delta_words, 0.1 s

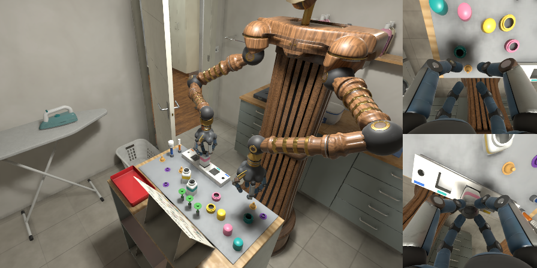R 43 907 1104, 0 100 0, -40 0 92, 34, tips 0 -26 178, 28 0 178, 0 27 178, -27 0 178. L 249 864 761, 0 100 0, -100 0 5, 50, tips 0 35 179, 35 0 179, 0 -35 179, -35 0 179. Base. Camera 1058, 1 57 82, 100 -2 0

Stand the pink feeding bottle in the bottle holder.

R down 5 tipaway 0 close 15t500510494i483500492m500484492r516500492 L right 0 open 1t500500500i500500500m500500500r500500500 B500500500
